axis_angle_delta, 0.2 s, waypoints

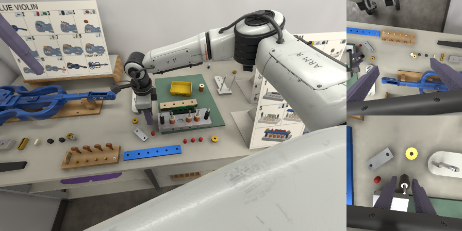R 502 -61 30, 0 0 -100, 97 -25 0, 38. L 483 219 346, 0 0 -100, 0 100 0, 128. Base. Head -22 53. Camera 139 -28 511, 56 -22 -80, -37 -93 0

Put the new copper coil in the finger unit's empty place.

right position: 0.0 0.0 1.5; rotation: 0.57 0.37 -0.73 0.4
base: 0.0 0.0 0.0
